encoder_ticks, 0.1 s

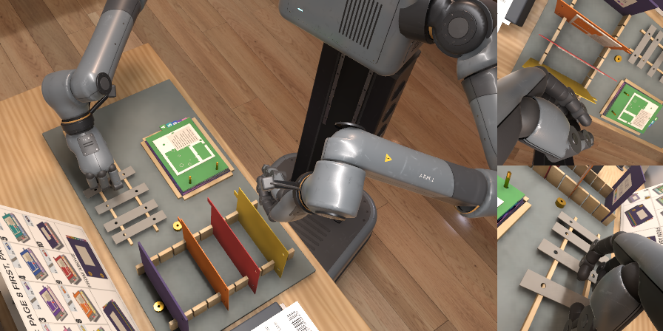R joints 20 54 -32 96 83 -58 -47, 544 -248 37, 0 0 -100, 39 92 0, 16, tips 18 23 107, 26 67 108, 6 44 75, -13 40 67. L joints 30 57 -23 125 99 -91 111, 432 85 257, -50 -79 -36, -34 -20 92, 5, tips 17 -36 124, 24 -58 124, 6 -58 124, -14 -58 121. Torso joints 732. Camera 903 357 1091, -47 -31 -83, -63 77 6
2279,2668,1688,3140,2991,1386,1514,16,18,23,107,26,67,108,6,44,75,-13,40,67,2386,2699,1781,3465,3172,1009,3312,5,17,-36,124,24,-58,124,6,-58,124,-14,-58,121,732

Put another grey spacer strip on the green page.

2279,2658,1682,3127,2987,1392,1505,15,17,24,107,26,67,108,6,43,75,-13,40,66,2386,2699,1781,3465,3172,1009,3312,5,17,-36,123,24,-57,124,6,-58,125,-14,-58,121,732
